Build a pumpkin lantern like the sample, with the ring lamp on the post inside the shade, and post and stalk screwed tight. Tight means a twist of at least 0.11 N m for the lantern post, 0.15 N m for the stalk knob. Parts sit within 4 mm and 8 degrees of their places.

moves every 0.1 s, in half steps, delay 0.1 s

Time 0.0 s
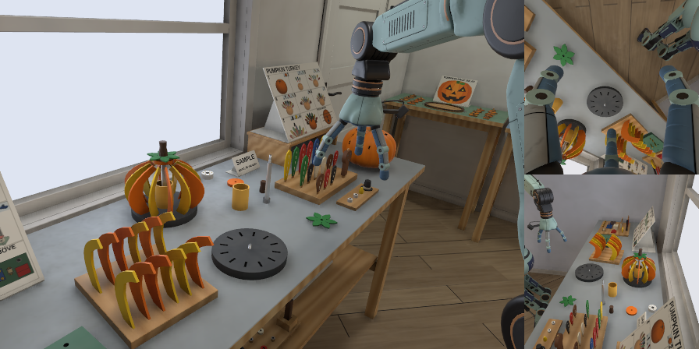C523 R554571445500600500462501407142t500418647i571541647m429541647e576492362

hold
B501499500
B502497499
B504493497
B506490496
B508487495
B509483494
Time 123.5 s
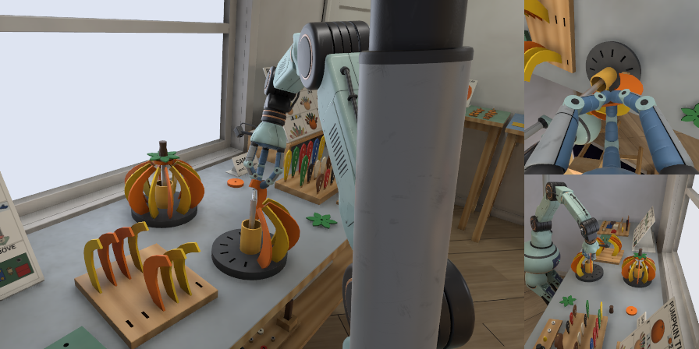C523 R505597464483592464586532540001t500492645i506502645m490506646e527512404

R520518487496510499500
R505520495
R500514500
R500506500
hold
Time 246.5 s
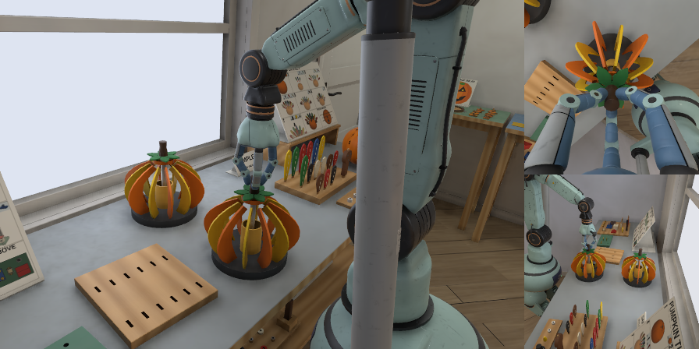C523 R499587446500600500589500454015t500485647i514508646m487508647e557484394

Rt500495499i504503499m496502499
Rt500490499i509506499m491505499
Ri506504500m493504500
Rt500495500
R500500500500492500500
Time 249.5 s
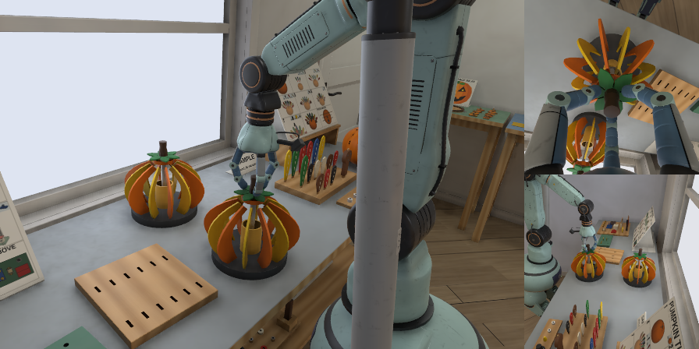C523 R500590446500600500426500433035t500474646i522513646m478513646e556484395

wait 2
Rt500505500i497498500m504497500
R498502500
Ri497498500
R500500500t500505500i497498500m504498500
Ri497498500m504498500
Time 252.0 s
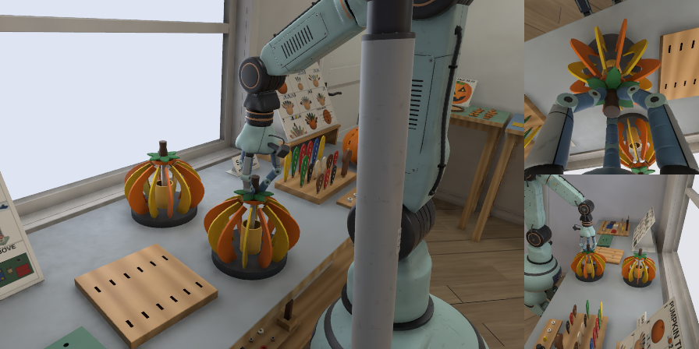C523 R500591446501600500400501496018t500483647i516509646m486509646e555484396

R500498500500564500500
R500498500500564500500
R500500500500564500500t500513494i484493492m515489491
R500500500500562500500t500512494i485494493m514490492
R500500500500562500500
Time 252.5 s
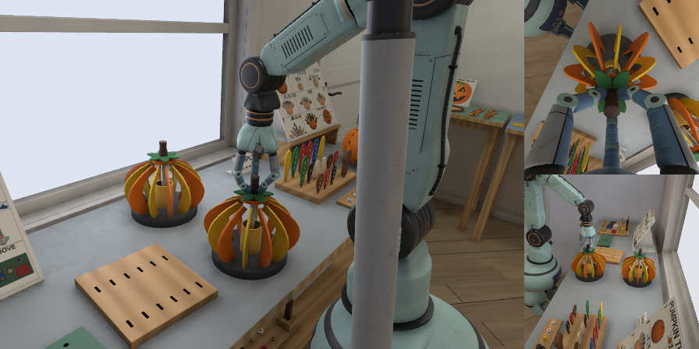C523 R500591446500600500416500554018t500483646i515509646m486509646e555484396

R500500500500562500500
R500498500500562500500
R498498500500562500500
R498500500500564500500
R500500500500564500500
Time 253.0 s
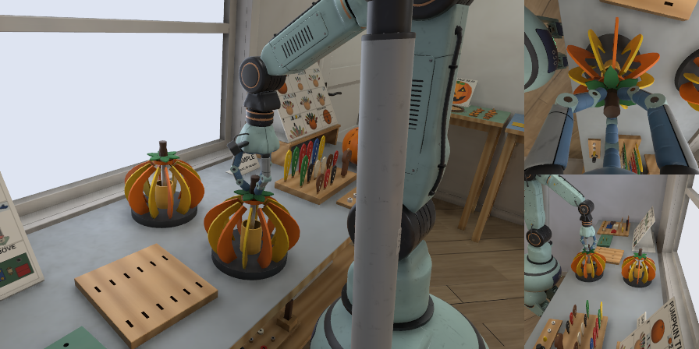C523 R500591446500600500460500592018t500483646i515509646m486509646e555484396

R500500500500562500500
R500500500500558500500
R500498500500548500500
R500498500500536500500
R500500500500530500500
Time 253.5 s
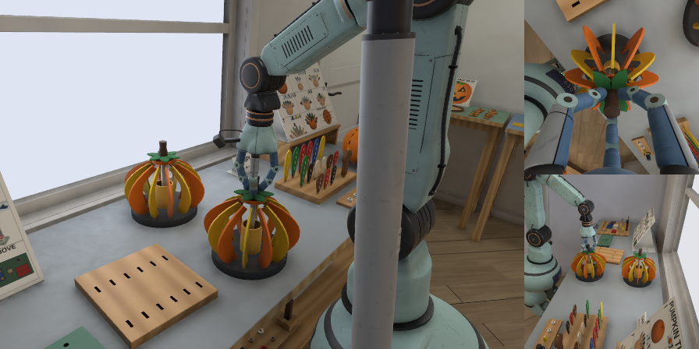C523 R500591446500600500513500599018t500483646i515509646m486509646e555484395

R500500500500526500500
R500500500500526500500
R500500500500526500500t500514493i484492491m516488490
R500498500500526500500t500515492i482491489m518487488
R500498502500526500500t500517491i480490488m520486487
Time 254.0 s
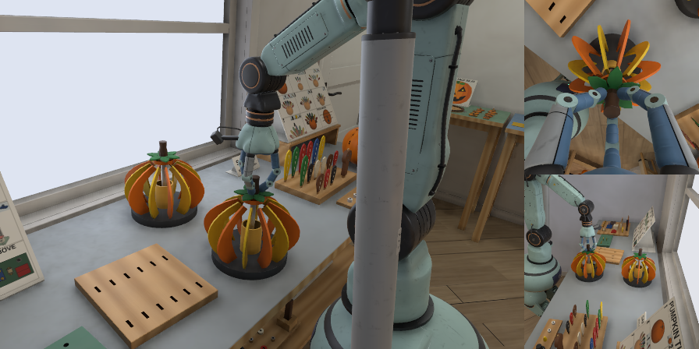C523 R500591446500600500539500592018t500483646i515509646m486510646e555484395

R498500502500528500500
R498498500500528500500i480491488
R500498500500526500500m519485487
R500498500500526500500
R498498500500526500500
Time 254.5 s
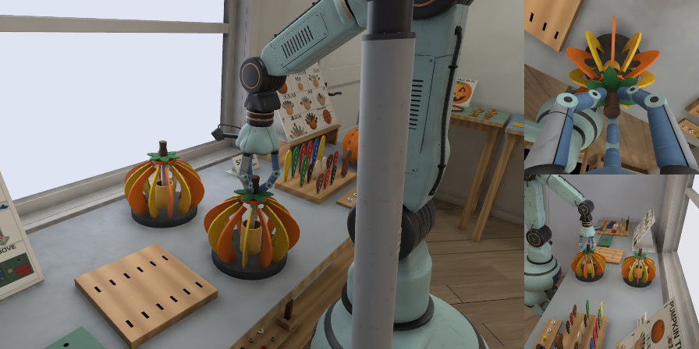C523 R500591446500600500561500580018t500483646i515508646m487510646e555484395

R498498502500526500500
R500498502502526500500i479492488m518484487
R498498502502528500500
R498498502500528500500
R498498502500528500500i478494488
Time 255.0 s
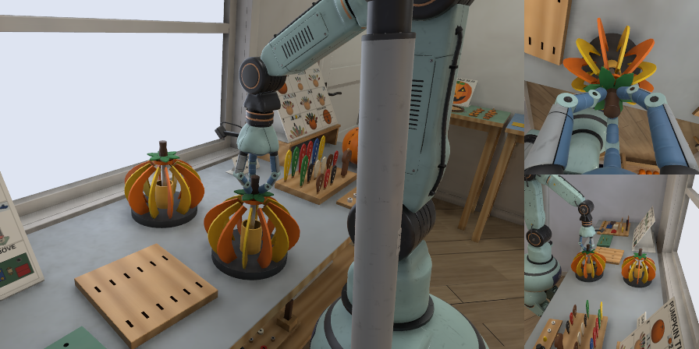C523 R500591446500600500578500562018t500483646i516508646m487510646e555484395

R498498502500526500500
R500498502500526500500
R500498502500528500500t501517491m517483487
R500498502500528500500
R500498502500528500500t501517491i476496488m517482487
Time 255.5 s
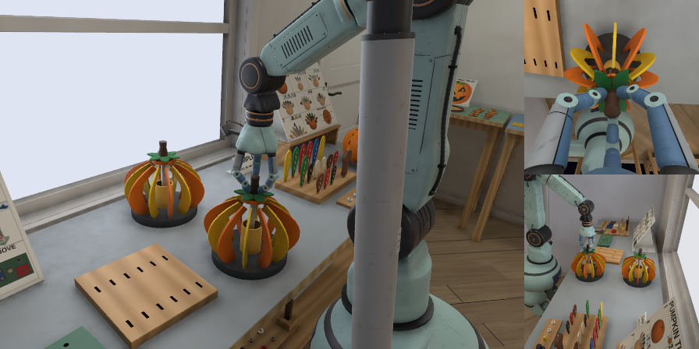C523 R500591446500600500591500541018t500484646i516507646m487510646e555484396

R500498502500528500500
R500498502502526500500
R500498502502528500500t501517491i476497488
R500498502500528500500
R500500502500526500500t501517491i475499488m516480487
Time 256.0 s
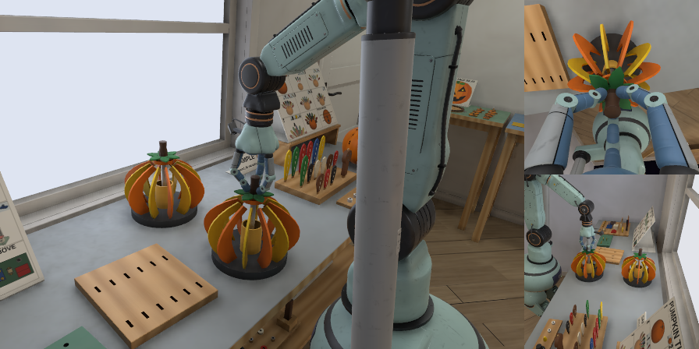C523 R499591446500600500599500517018t500484646i516506646m487511646e555484395

R500498500500528500500
R502498500500528500500t501516491i476501488m515478486
R502498500500528500500
R500498500500528500500t501517491i477500489m514476486
R500498500500528500500
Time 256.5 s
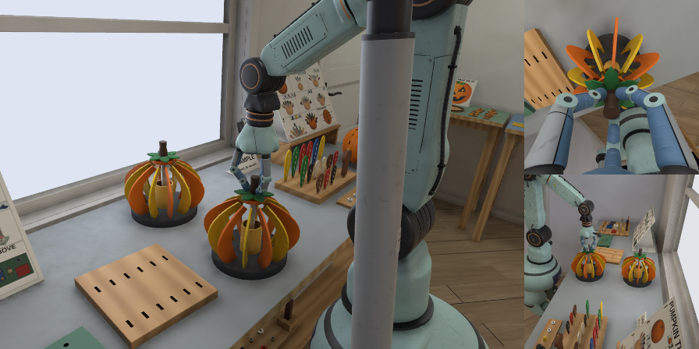C523 R499591446500600500600500492017t500484646i515506645m488512646e555484396

R500498498500526500500t501517491i477502489m513475486
R500498498500516500500
hold
hold
Rt501513493i483498492m513482489
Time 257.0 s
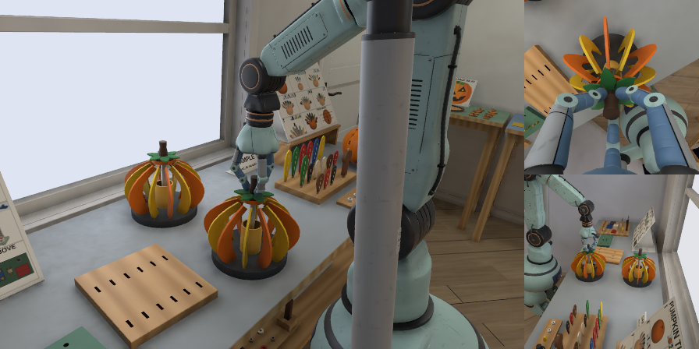C523 R499591446500600500597500476017t500484646i515507645m487511646e555484396

Rt500504498i494500498m504494497
Rt500499500i501501500m499501500
Rt500497500i502503500m497501500
Rt500495500i503504500m496502500
R500498500t500493500i505506500m492502500
Ri505506501m493501500
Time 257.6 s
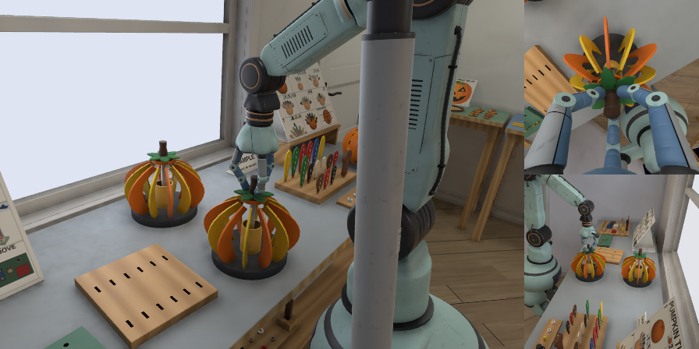C523 R499591446500600500597500476024t500480646i518508645m485513646e555484396

Ri503503501m495499500
R500498500
R500482500
R500464500
R500448500
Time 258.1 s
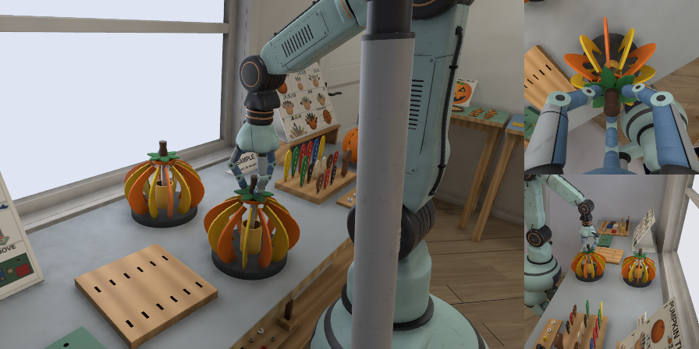C523 R499589446500600500597500475035t500475646i522513646m478513646e556484395

R502438500t500493500i506503500m494503500
R506424497t500482500i515509500m485509500
R509412495
R513400494t500489500
R513396494
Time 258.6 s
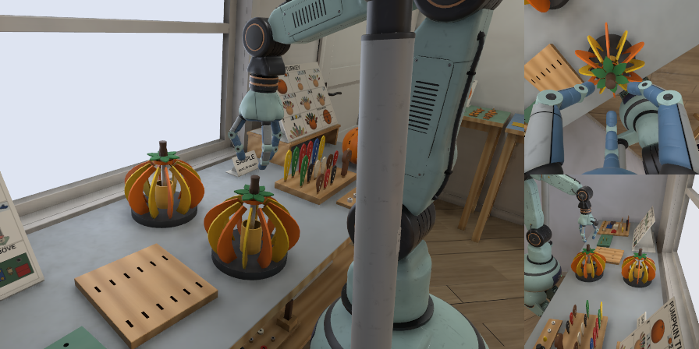C523 R500570445500600500597500475061t500461647i533519647m467519647e563484389

R511404492
R507418491
R505442493
R503464495
R502482498
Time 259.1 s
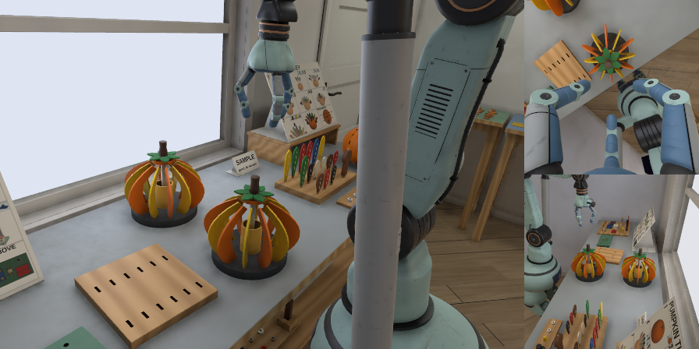C523 R503547443500600500597500475070t500457646i537521646m463522647e567485384

hold
hold
hold
hold
hold
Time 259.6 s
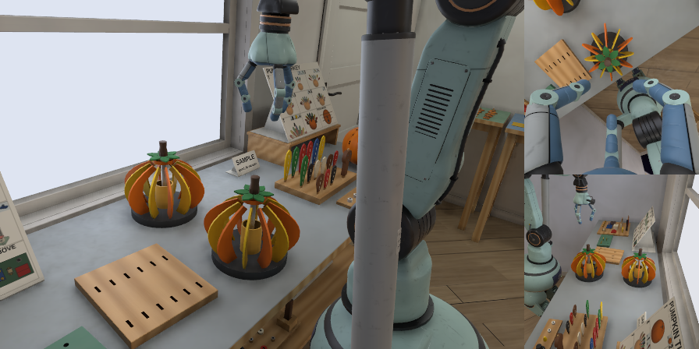C523 R503544443500600500597500475070t500457646i537522646m463522647e567485384

hold
hold
hold
hold
hold
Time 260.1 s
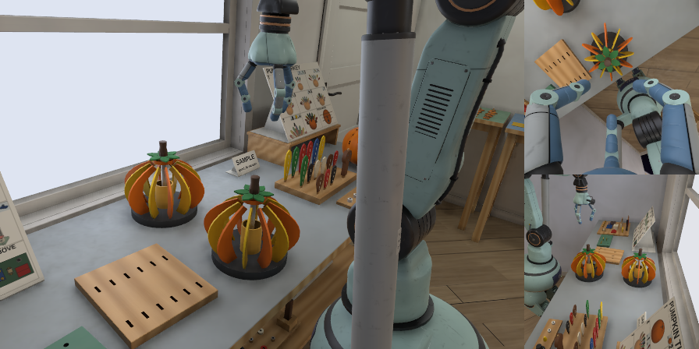C523 R503544443500600500597500475070t500457646i537522646m463522647e567485384

done
